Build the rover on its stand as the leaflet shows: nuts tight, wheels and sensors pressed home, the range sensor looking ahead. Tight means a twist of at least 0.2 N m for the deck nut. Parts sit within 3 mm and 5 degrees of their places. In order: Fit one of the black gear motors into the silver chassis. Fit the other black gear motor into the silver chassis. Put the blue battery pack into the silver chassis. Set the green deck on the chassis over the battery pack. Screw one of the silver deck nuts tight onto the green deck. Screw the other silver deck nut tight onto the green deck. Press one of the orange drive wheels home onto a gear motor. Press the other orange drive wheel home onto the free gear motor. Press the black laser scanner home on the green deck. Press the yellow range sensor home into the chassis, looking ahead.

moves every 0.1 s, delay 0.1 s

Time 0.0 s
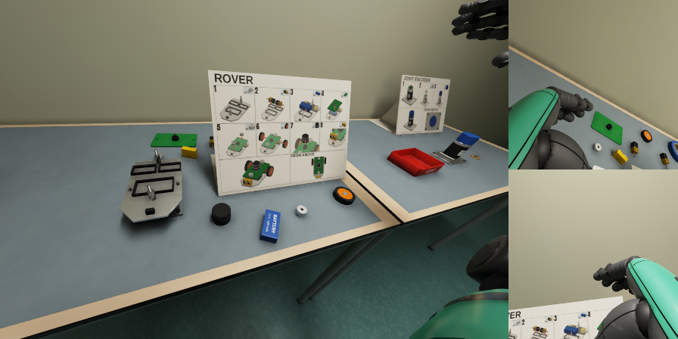C539 R581490327420551531507456590096t515488623i521606624m504606625r487607622l472604602e613561275 L408515304574538555564484425096t515512623i521394624m504394625r487393622l472396602e389568217 E477522

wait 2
Li501500500r500511501l500502501
Li502500500m501500500r500542494l502524507
Li502500500m502500500r502563467l506554496
Lr503549448l507560468
Ll505537455
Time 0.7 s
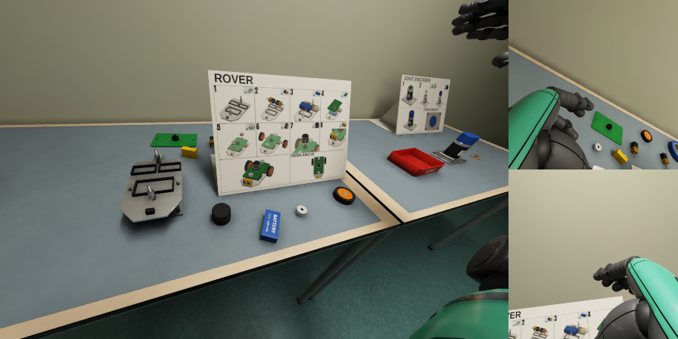C539 R581490327420551531507456590096t515488623i521606624m504606625r487607622l472604602e613561275 L408515304574538555564484425096t515512623i523395624m505394625r488439612l475425609e389568217 E477522

Ll501510466
hold
Li500502501r500499495l500499494
L501503503501501504500t500494501i500509501m500506500
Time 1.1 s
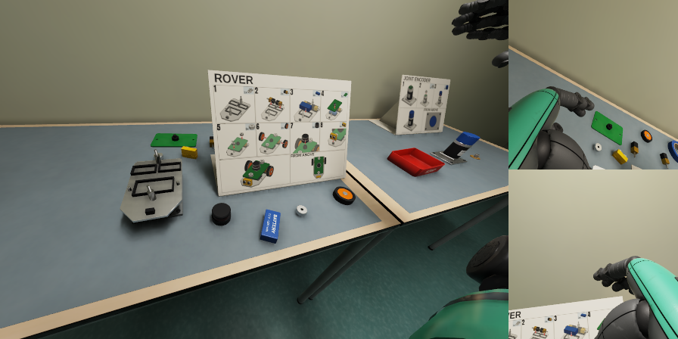C539 R581490327420551531507456590096t515488623i521606624m504606625r487607622l472604602e613561275 L408515304574538555564484425096t515512623i523394624m506394625r490460570l478462563e389568217 E477522

L502507508503503509500t500489501i500514501m500512500
L503514516506505516500t500488501i501512500m500512500
L504520524509508523500t500487500i501510500m500512500
L505525529510511529500t500488500i500511500m500512500
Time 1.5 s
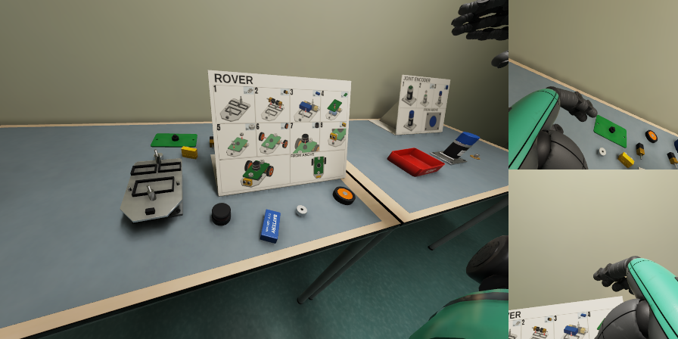C539 R581490327420551531507456590096t515488623i521606624m504606625r487607622l472604602e613561275 L409518307571545554562495422080t515502624i523408626m506405625r490459566l479461560e389569217 E477522

L506527530509512531500t500487500i500511500m500512500
L507528531509514531500t500488500i500510500m500512500
L507527531508516531500t500494500i500502500m500502500
L506527532507517531500t501482497i499508498m500508498r500500498l500499498
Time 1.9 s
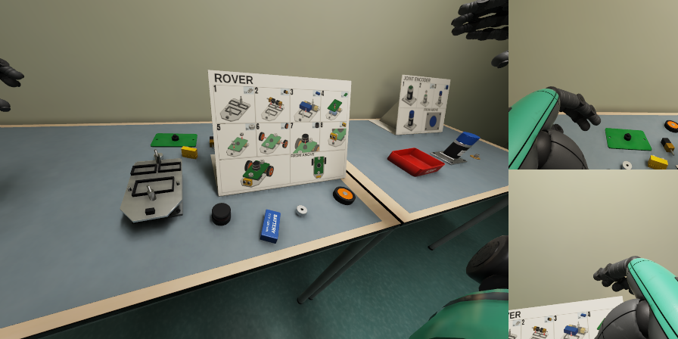C539 R581490327420551531507456590096t515488623i521606624m504606625r487607622l472604602e613561275 L411530319557566549542529414051t515486624i524422626m506420625r490459566l479461560e391571219 E477522

L506528532505518530500t500499500i500502500m500503500r500501500l500499500
L507528532504519530500t500494499i500506499m500505499r500500499l501500500
L507528532503520529500t499506501i500498501m500500501r500500501
L507528532501522529500
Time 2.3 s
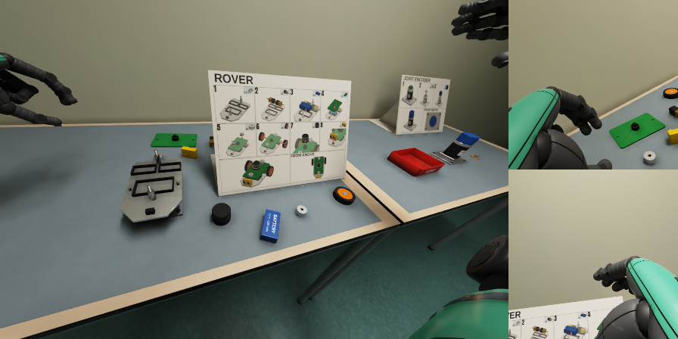C539 R581490327420551531507456590096t515488623i521606624m504606625r487607622l472604602e613561275 L413542332536583542502545411037t515478624i524427625m506425625r490460565l479461559e393569226 E477522

L507529532499522528500t500504501
L508528532498523527500
L508529532496523527500
L508528531494523526500
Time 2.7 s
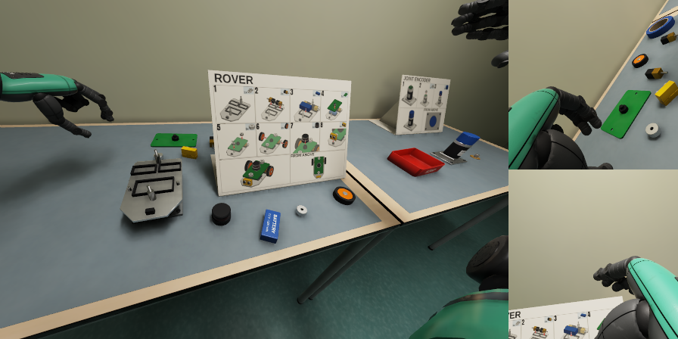C539 R581490327420551531507456590096t515488623i521606624m504606625r487607622l472604602e613561275 L415555345513593534457536417042t515482624i523425626m506425625r490460566l479461559e397562238 E477522

L507527530493523524500
L507523526493520520500
L505517520495515515500
R500499499 L503509511497508510500
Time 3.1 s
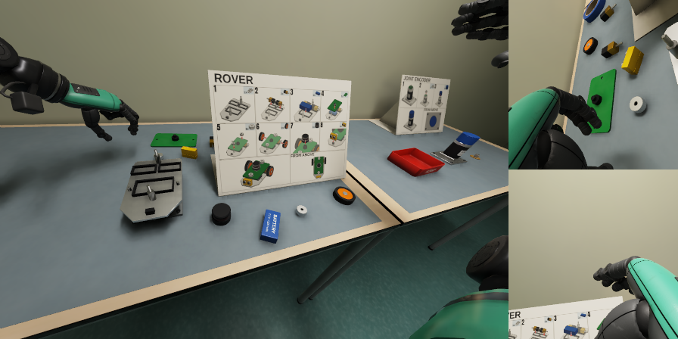C539 R581490327420551531507456590096t515488623i521606624m504606625r487607622l472604602e613561275 L417567357490597524425509435042t515482625i523425626m506425625r490460566l479461559e407551254 E477522

L501503504
L500500500500501501500
hold
L500499500
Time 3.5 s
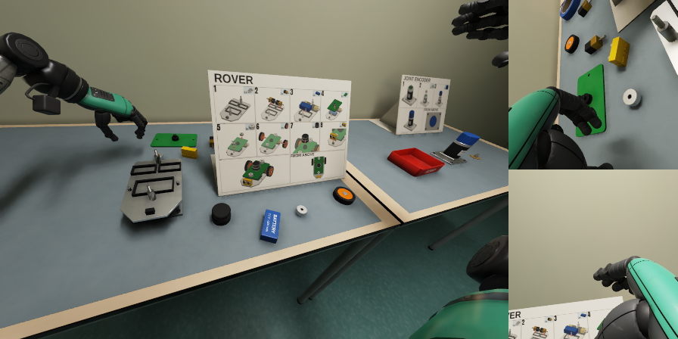C539 R581490327420551531507456590096t515488623i521606624m504606625r487607622l472604602e613561275 L417569359483596522420500441042t515482625i523425626m506425625r490460566l479461559e412546258 E477522

hold
B500502495
B501506483
B503511467
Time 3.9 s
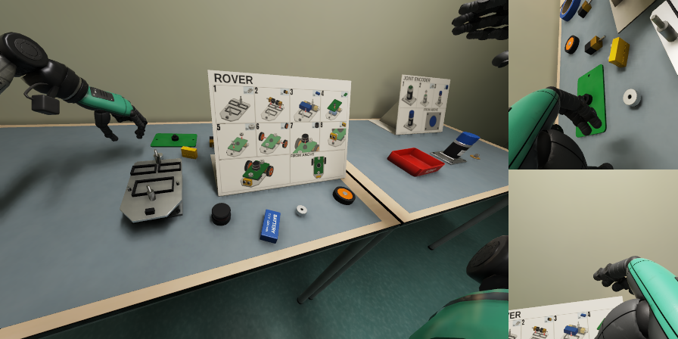C539 R581490327420551531507456590096t515488623i521606624m504606625r487607622l472604602e613561275 L417569359484596522419500441042t515482625i523425626m506425625r490460566l479461559e412546258 E477522

B505516452
B505520440
L500500500 B506523432
B507524428
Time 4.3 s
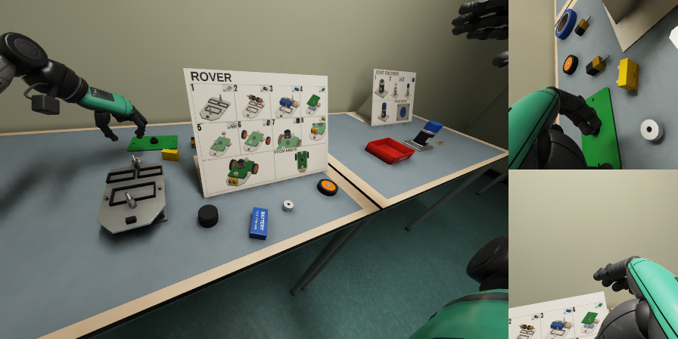C539 R581490327420551531507456590096t515488623i521606624m504606625r487607622l472604602e613561274 L417569359484596523419500441042t515482625i523425626m506425625r490460566l479461559e412546258 E477522

B507524428
B506522434
B505519444
B504515457
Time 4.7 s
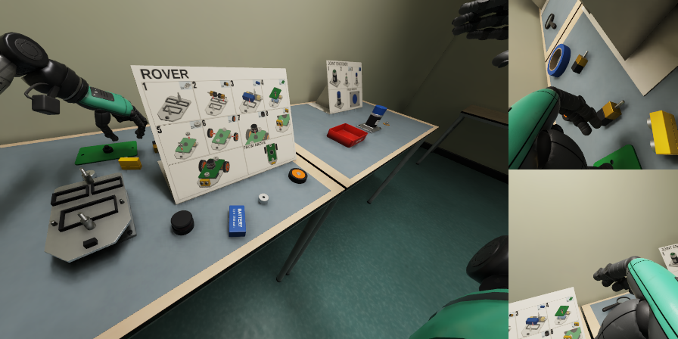C539 R581490327420551531507456590096t515488623i521606624m504606625r487607622l472604602e613561275 L417569360484596522419500441042t515482625i523425626m506425625r490460566l479461559e412546258 E477522

B502509472
hold
hold
hold
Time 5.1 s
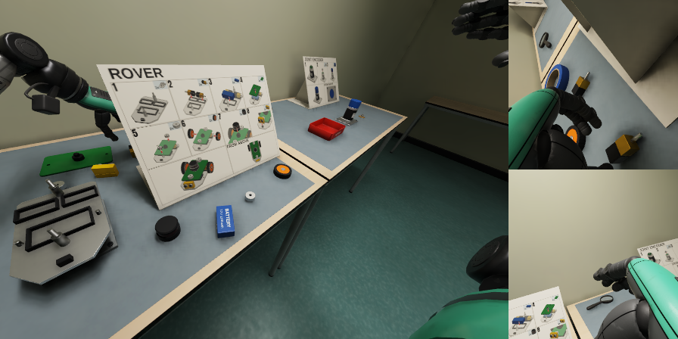C539 R581490327420551531507456590096t515488623i521606624m504606625r487607622l472604602e613561275 L417569360484596522419500441042t515482625i523425626m506425625r490460566l479461559e412546258 E477522

hold
hold
hold
hold
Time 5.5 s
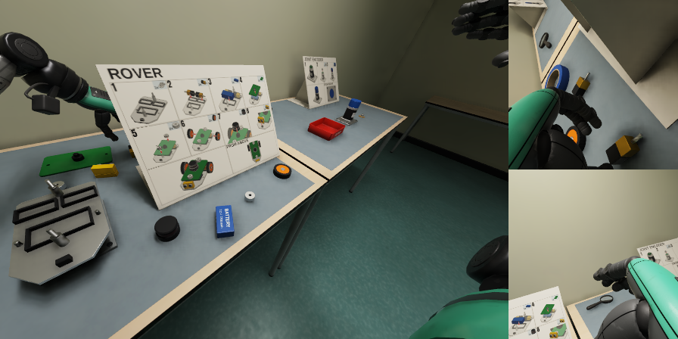C539 R581490327420551531507456590096t515488623i521606624m504606625r487607622l472604602e613561275 L417569360484596523419500441042t515482625i523425626m506425625r490460566l479461559e412546258 E477522

L508499504500501500500
L515499508500502500500
L513499507
L505500503
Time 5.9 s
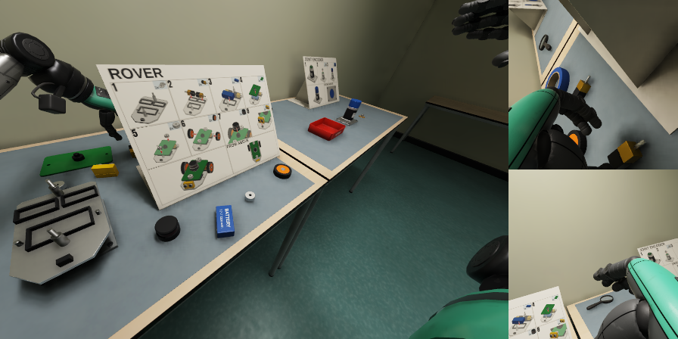C539 R581490327420551531507456590096t515488623i521606624m504606625r487607622l472604602e613561275 L420569361484596523419500442042t515482625i523425626m506425625r490460566l479461559e414545260 E477522

hold
hold
L494508499t500497500i500503500m500503500
L489517498t500495499m500502499
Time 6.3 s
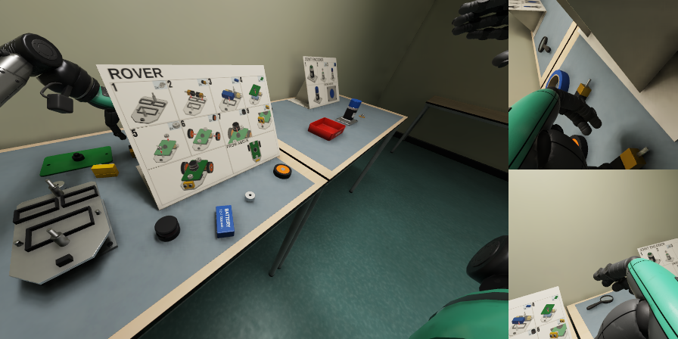C539 R581490327420551531507456590096t515488623i521606624m504606625r487607622l472604602e613561275 L421569362484596523418500442042t515482625i523425626m506425625r490460566l479461559e415545260 E477522

L488524498t501488498i500506499m500505499r500500498l500500498
L491525500t500498500i500502500m500501500r499500500l499500500
L494522501t500502501i501500500r500500501l500500501
L497516502i500498500r500500501
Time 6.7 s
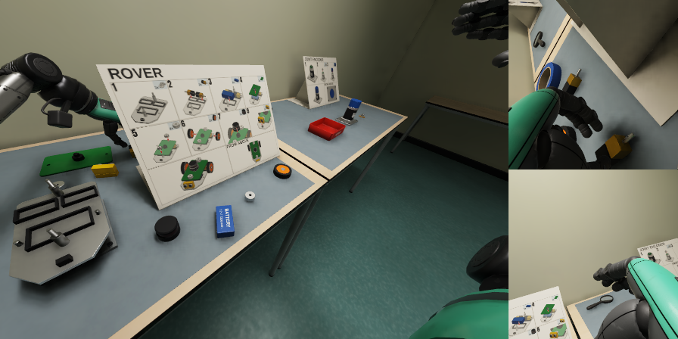C539 R581490327420551531507456590096t515488623i521606624m504606625r487607622l472604602e613561275 L417578362484596523418500442029t516473623i523430625m506429625r490460565l479461558e414548259 E477522

L499508501i500499500
Lt500501500
hold
hold
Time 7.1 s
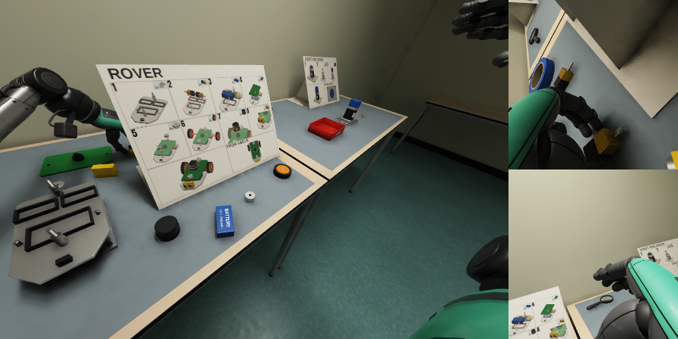C539 R581490327420551531507456590096t515488623i521606624m504606625r487607622l472604602e613561275 L416582362484596523418500442035t515478625i524428625m506428625r490460566l479461560e415550259 E477522

Lt500493500i500506500m500505500
Lt500488500i500511500m500511500
Li500511500m500511500
Lt500496498i500502499m500502499l500500499
Lt501492497i499502498m500501498r500500497l500500498
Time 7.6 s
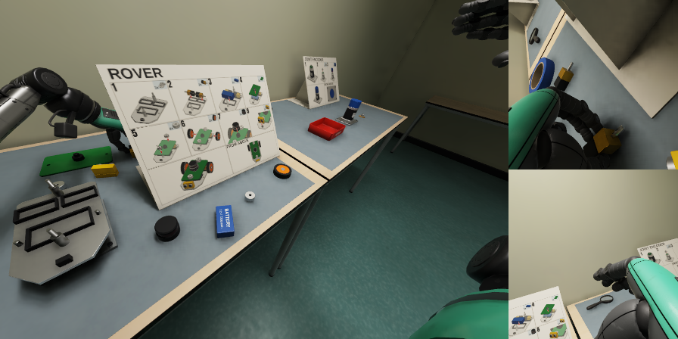C539 R581490327420551531507456590096t515488623i521606624m504606625r487607622l472604602e613561275 L416582362484596523418500442019t515470625i524436626m506436626r490460566l479461560e415550259 E477522

Lt501488496i499503498m500502498l501500497
Lt501490498r500500497
L500500500i499506499m500504499r500500497l501499497
L500495500r500500497
